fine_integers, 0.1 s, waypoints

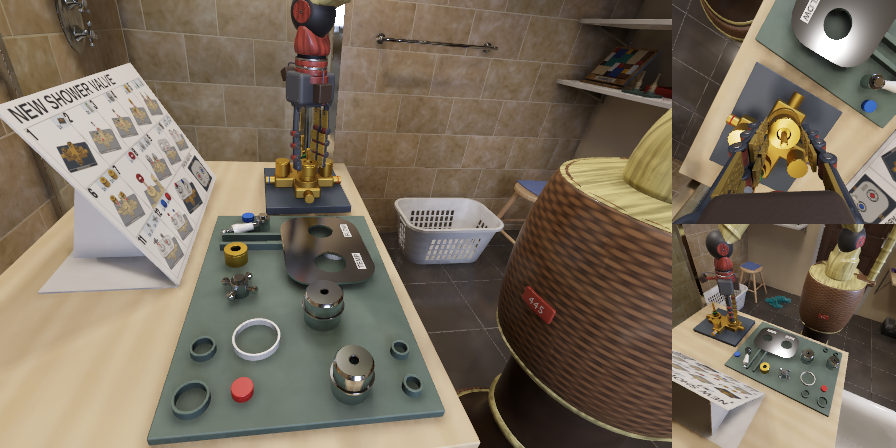R 513 -408 105, 0 0 -100, 86 51 0, 45. Camera 631 310 372, -23 -83 -51, -97 22 8
51284,-40797,10464,-15484,-27320,-38,4466

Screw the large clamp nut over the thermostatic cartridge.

51284,-40798,10269,-15497,-27305,-28,3877
